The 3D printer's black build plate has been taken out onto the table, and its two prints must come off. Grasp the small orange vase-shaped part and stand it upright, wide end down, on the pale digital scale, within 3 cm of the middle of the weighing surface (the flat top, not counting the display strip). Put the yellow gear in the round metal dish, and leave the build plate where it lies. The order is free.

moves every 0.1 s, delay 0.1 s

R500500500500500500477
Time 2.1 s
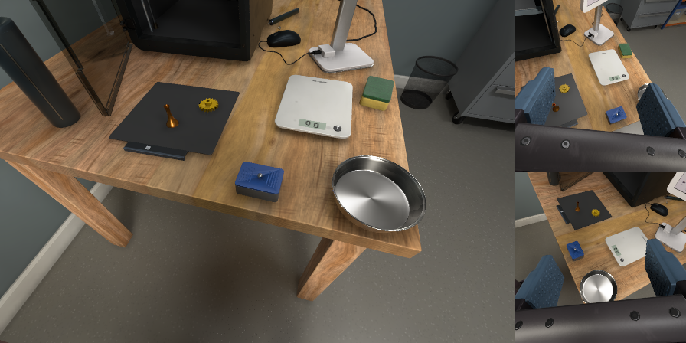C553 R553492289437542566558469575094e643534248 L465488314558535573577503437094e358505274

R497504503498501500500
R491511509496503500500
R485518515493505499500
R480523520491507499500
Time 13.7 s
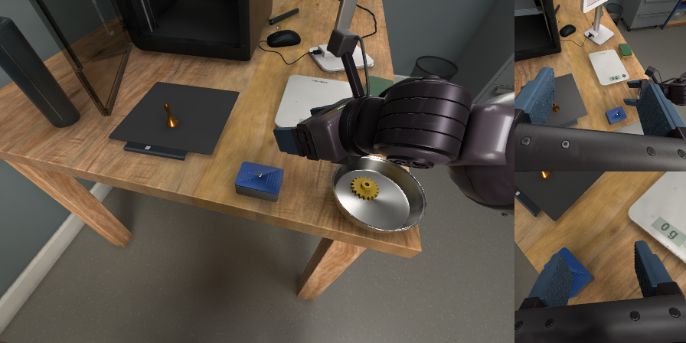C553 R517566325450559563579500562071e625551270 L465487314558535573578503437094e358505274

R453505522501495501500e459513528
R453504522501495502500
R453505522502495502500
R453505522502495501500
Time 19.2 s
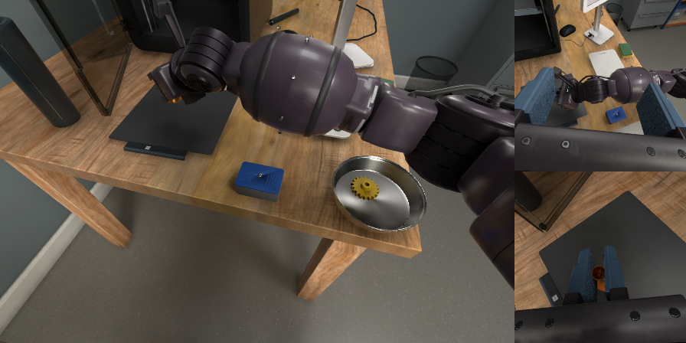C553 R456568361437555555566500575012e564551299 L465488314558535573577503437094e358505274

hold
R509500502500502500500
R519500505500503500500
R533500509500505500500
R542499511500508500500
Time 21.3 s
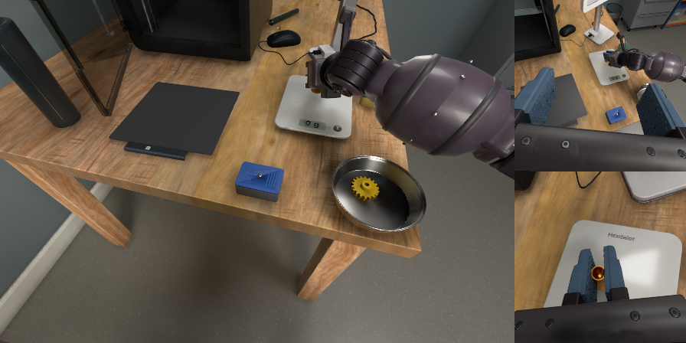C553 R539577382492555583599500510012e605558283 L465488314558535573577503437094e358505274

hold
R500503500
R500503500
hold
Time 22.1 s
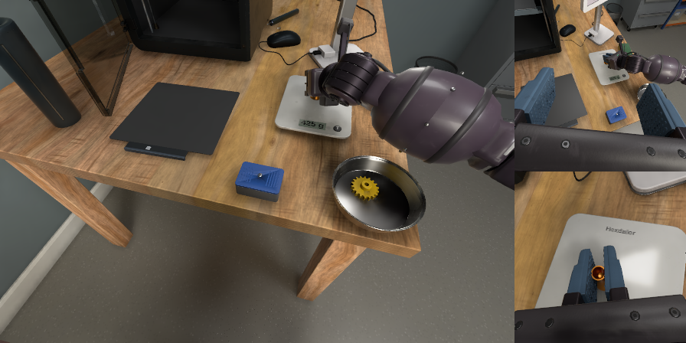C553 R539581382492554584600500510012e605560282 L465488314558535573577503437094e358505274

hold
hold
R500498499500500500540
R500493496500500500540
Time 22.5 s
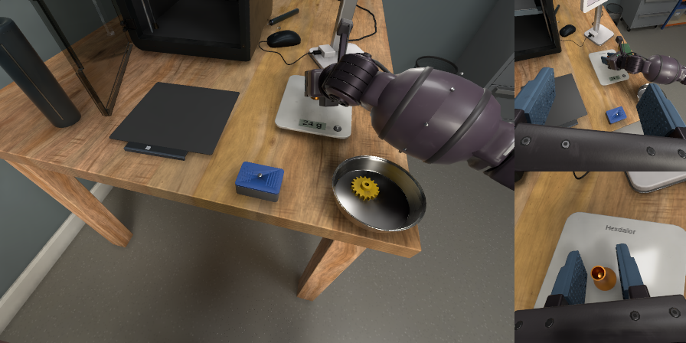C553 R539581382492555583600500510036e605560282 L465488314558535573577503437094e358505274

R501484492500500500540
R502472486501500500529
R502465481
R502460476
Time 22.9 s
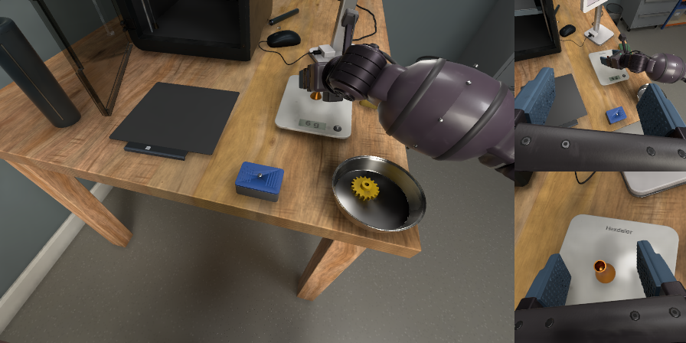C553 R540575379492554584600500510076e608558281 L465488314558535573577503437094e358505274

R502458472499500500500
R503463469
R503471469
R503481475
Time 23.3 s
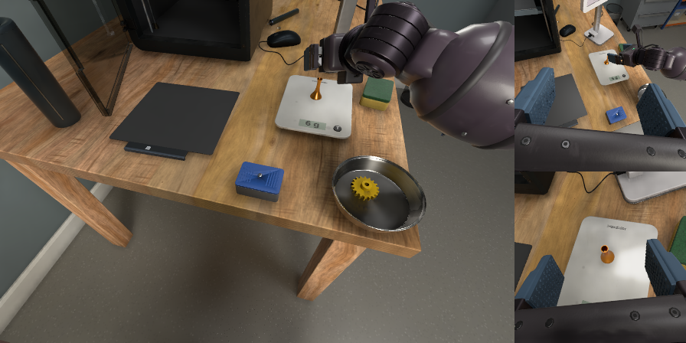C553 R541558367492554583600500510093e615550279 L465488314558535573577503437094e358505274

R502487483
R501494492
R500498497
R500500500
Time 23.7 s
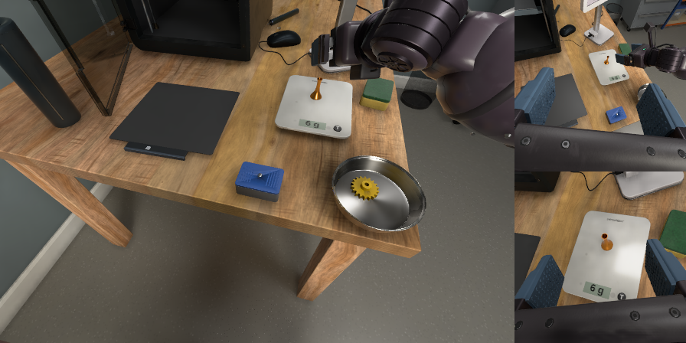C553 R542551359492554583600500510093e619547277 L465488314558535573577503437094e358505274

hold
hold
hold
hold
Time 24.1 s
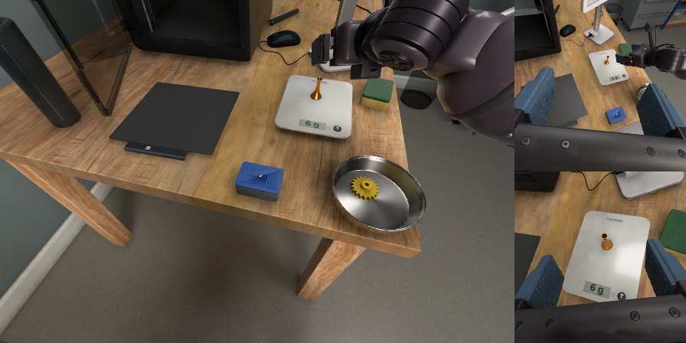C553 R542551359492555583600500510093e619547277 L465488314558535573577503437094e358505274

hold
hold
hold
hold
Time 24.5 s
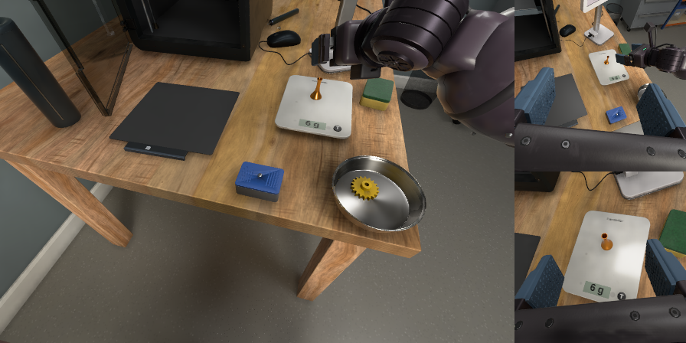C553 R542551359492555583600500510093e619547277 L465488314558535573577503437094e358505274

done
